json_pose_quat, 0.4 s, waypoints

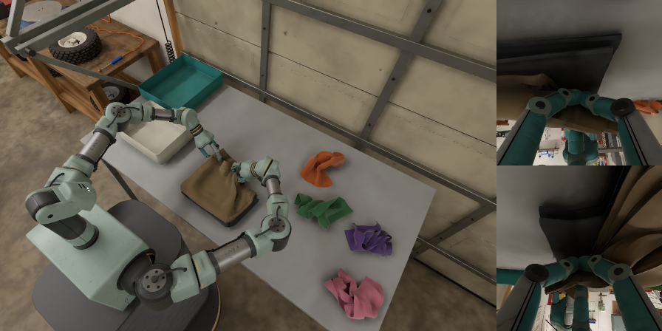R 594 -62 891, 1 67 -75, -90 33 28, 4, tips 0 -8 147, 7 2 146, -11 10 147. L 609 63 889, -1 -67 -75, 91 30 -28, 3, tips 0 8 146, 7 1 145, -8 -11 148. Base. Camera 66 -499 1959, 46 33 -83, 58 -82 0
{"right": {"position": [0.594, -0.062, 0.891], "rotation": [0.195, -0.496, 0.792, 0.299], "gripper": 0.004, "thumb": [0.000, -0.008, 0.147], "index": [0.007, 0.002, 0.146], "middle": [-0.011, 0.010, 0.147]}, "left": {"position": [0.609, 0.063, 0.889], "rotation": [0.191, 0.510, 0.783, -0.301], "gripper": 0.003, "thumb": [0.000, 0.008, 0.146], "index": [0.007, 0.001, 0.145], "middle": [-0.008, -0.011, 0.148]}, "base": [0.000, 0.000, 0.000]}

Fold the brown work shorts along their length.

{"right": {"gripper": 0.044, "thumb": [0.000, -0.029, 0.147], "index": [0.026, 0.015, 0.147], "middle": [-0.025, 0.015, 0.147]}, "left": {"position": [0.608, 0.063, 0.888], "rotation": [0.189, 0.508, 0.783, -0.305], "gripper": 0.044, "thumb": [0.000, 0.029, 0.146], "index": [0.026, -0.015, 0.146], "middle": [-0.026, -0.015, 0.146]}}
